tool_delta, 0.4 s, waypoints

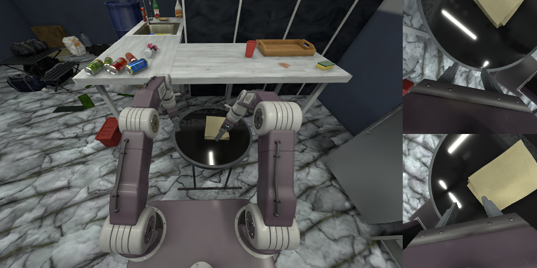R 102 590 491, -35 94 3, 42 13 90, 67. L -145 552 530, 7 100 0, 41 -3 -91, 65. Camera 1225, 0 77 64, 100 0 0

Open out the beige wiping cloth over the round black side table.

R545515526502512467491 L504491501499503536490
